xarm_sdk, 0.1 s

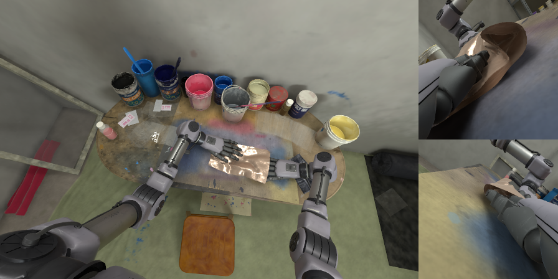R 502 -156 460, -8 35 -93, -24 90 36, 30, tips 56 104 74, 30 143 97, 5 154 102, -20 144 97, -44 122 86. L 497 92 456, 6 -39 -92, -12 91 -39, 29, tips 55 -104 74, 30 -143 97, 5 -154 102, -20 -145 98, -44 -122 85. Base. Camera 216 26 1248, 39 18 -91, 42 -91 0
right.set_servo_cartesian([501.7, -155.6, 459.6, 159.1, 0.5, -165.2])
right.set_gripper_position(262)
right.move_thumb(56.4, 103.5, 74.4)
right.move_index(30.2, 142.7, 97.4)
right.move_middle(5.0, 153.7, 101.6)
right.move_ring(-20.1, 144.5, 97.2)
right.move_little(-44.2, 121.9, 85.5)
left.set_servo_cartesian([497.3, 91.6, 456.1, -156.8, 0.3, -172.7])
left.set_gripper_position(260)
left.move_thumb(55.1, -104.1, 74.1)
left.move_index(30.3, -143.1, 96.7)
left.move_middle(5.0, -153.8, 101.5)
left.move_ring(-20.1, -144.7, 98.0)
left.move_little(-44.2, -121.7, 85.4)
base.move(0.0, 0.0, 0.0)

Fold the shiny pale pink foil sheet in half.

right.set_servo_cartesian([499.1, -156.4, 453.1, 161.1, 0.2, -165.4])
right.set_gripper_position(122)
right.move_thumb(52.4, 105.5, 74.4)
right.move_index(29.2, 135.9, 104.3)
right.move_middle(5.0, 145.7, 110.4)
right.move_ring(-20.2, 144.9, 96.6)
right.move_little(-44.4, 121.8, 85.6)
left.set_servo_cartesian([488.1, 90.0, 451.9, -158.2, -0.1, -173.5])
left.set_gripper_position(231)
left.move_thumb(55.8, -104.1, 74.1)
left.move_index(29.5, -140.1, 99.8)
left.move_middle(5.0, -150.4, 105.4)
left.move_ring(-20.1, -142.7, 99.0)
left.move_little(-44.5, -121.1, 86.2)
base.move(0.2, 0.0, 0.0)
